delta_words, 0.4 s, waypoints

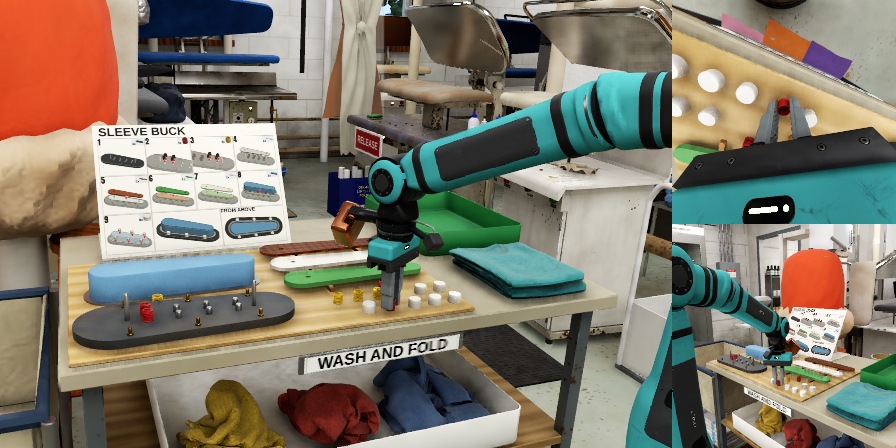R 118 462 1077, 0 100 0, -55 0 -84, 17. Base. Camera 490, 1 29 96, 100 -4 0

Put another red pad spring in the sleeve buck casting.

R left 2 up 4 tipaway 0 close 7 B500500499
